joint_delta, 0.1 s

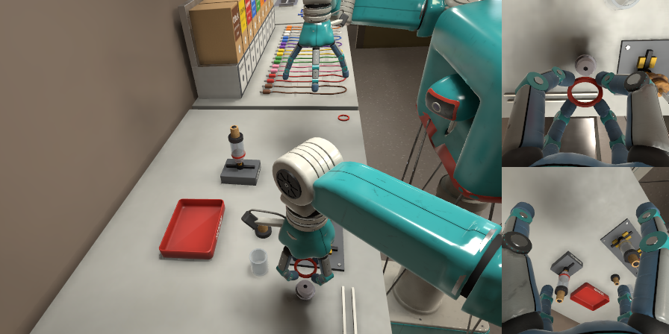R joints 93 29 -49 91 96 -114 -7, 416 -48 256, 0 0 -100, 0 100 0, 126, tips 0 -73 123, 72 0 123, 0 72 123, -72 0 123. L joints 62 82 -58 108 -87 88 -7, 426 390 99, 0 0 -100, 67 -74 0, 35, tips 0 24 123, 24 0 122, 0 -24 122, -23 0 122. Torso joints 453. Base. Camera 425 689 564, 19 -76 -63, -98 -16 -10

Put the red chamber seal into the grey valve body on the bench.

L474491489502475472502485t500496499i494501498m500505498r507501497 B500500500
